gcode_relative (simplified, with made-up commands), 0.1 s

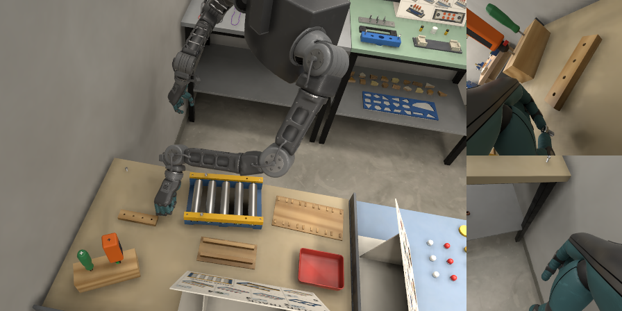R 270 -231 84, -43 0 -90, 90 -1 -43, 23, tips 15 20 124, 15 73 126, 6 43 74, -10 40 66. L 535 172 19, -5 28 -96, -87 -48 -10, 1, tips 18 -34 106, 19 -56 108, 6 -44 72, -10 -40 63. Base. Camera 738 851 1211, -36 -52 -78, -86 50 6

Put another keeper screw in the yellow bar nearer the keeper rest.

T1 G91 G1 X0.0 Y0.0 Z0.0 A0.0 B0.0 C0.0 S23.3
T2 G91 G1 X-2.5 Y2.5 Z19.4 A0.0 B0.0 C0.0 S0.0
